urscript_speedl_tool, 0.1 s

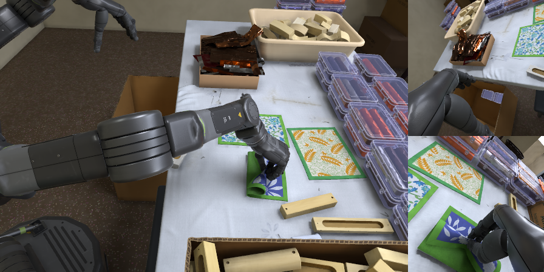R 206 599 516, 0 100 2, 99 0 -11, 0, tips 16 35 123, 21 48 125, 5 45 124, -12 47 122, -28 49 109. L -227 345 736, 0 100 0, -71 0 -71, 96, tips 15 12 123, 21 -105 124, 4 -106 125, -13 -106 122, -28 -104 103. Camera 636, 3 68 73, 100 -4 0

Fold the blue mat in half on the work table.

speedl(in_tool([0.000, 0.000, 0.000, 0.00, 0.00, 0.00]), a=5) # right
rq_move(248) # right
set_thumb([-0.021, -0.290, 0.100]) # right
set_index([0.019, 0.270, 0.060]) # right
set_middle([0.000, 0.230, 0.040]) # right
set_ring([0.000, 0.130, 0.000]) # right
set_little([-0.010, 0.140, 0.010]) # right
speedl(in_tool([0.061, -0.040, 0.065, 0.04, 0.11, 0.35]), a=5) # left
rq_move(36) # left
set_thumb([0.000, -0.034, 0.001]) # left
set_index([0.000, 0.034, 0.001]) # left
set_middle([0.000, 0.045, 0.000]) # left
set_ring([0.000, 0.037, 0.000]) # left
set_little([0.001, 0.025, 0.013]) # left
